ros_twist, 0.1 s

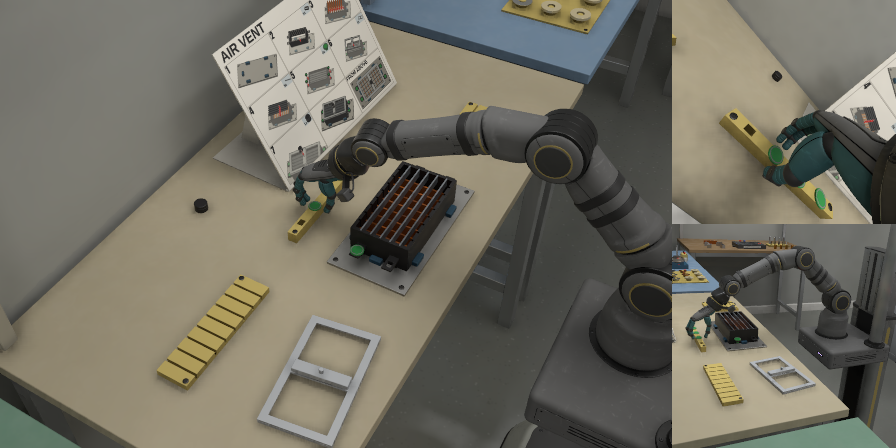R 663 30 892, 4 0 -100, 100 0 4, 35, tips 12 16 105, 20 63 105, 6 63 106. Base. Camera 75 924 1922, 36 -60 -71, -86 -50 -2

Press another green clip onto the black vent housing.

twist: {linear: {x: 0.004, y: -0.002, z: -0.014}, angular: {x: 0.00, y: 0.00, z: 0.00}}
gripper: {position: 0.035}
thumb: {thumb_x: 0.000, thumb_y: 0.000, thumb_z: 0.000}
index: {index_x: 0.000, index_y: 0.000, index_z: 0.000}
middle: {middle_x: 0.000, middle_y: 0.000, middle_z: 0.000}
cmd_vel: {linear: {x: 0.000, y: 0.000}, angular: {z: 0.00}}
